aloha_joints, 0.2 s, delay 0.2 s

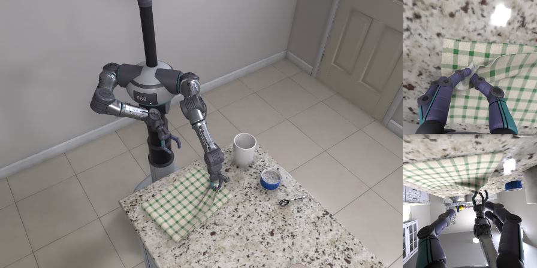R joints 102 -6 65 110 -161 -53 16, 297 175 1043, 55 69 -47, -79 62 0, 40, tips 0 -26 96, 8 25 97, -8 25 97. L joints 112 12 -30 62 27 -47 105, 416 384 979, 10 11 -99, 81 -58 1, 14, tips 0 6 97, 8 -4 98, -8 -36 97. Torso joints 405. Camera 1253 469 2186, -68 -12 -73, -19 98 1
[1.962, 0.210, -0.530, 1.080, 0.470, -0.823, 1.841, 0.17, 0.000, 0.006, 0.097, 0.008, -0.004, 0.098, -0.008, -0.036, 0.097, 1.784, -0.106, 1.143, 1.914, -2.817, -0.919, 0.273, 0.49, 0.000, -0.026, 0.096, 0.008, 0.025, 0.097, -0.008, 0.025, 0.097, 0.405]

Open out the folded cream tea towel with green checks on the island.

[2.164, 0.064, -0.500, 1.422, 0.487, -0.761, 1.833, 0.00, 0.000, 0.002, 0.096, 0.008, 0.000, 0.097, -0.008, -0.028, 0.097, 1.784, -0.107, 1.143, 1.914, -2.816, -0.919, 0.273, 0.49, 0.000, -0.026, 0.096, 0.008, 0.026, 0.097, -0.008, 0.026, 0.097, 0.405]
